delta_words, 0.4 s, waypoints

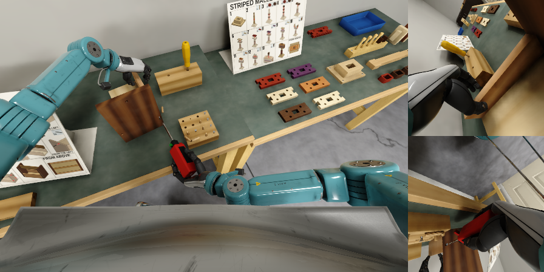R -72 553 217, -53 0 85, -60 71 -37, 36, tips 16 21 124, 22 71 125, 4 73 125. L -258 520 527, -14 96 23, -86 0 -51, 38, tips 15 -21 124, 21 -73 125, 4 -75 125. Base. Head 0 62. Camera 1409, 0 88 47, 100 0 0

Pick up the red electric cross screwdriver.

R up 1 close 15t503535488i498475491m500488497 L down 26 tipaway 0 close 1t500500500i500500500m500501500 B500500500
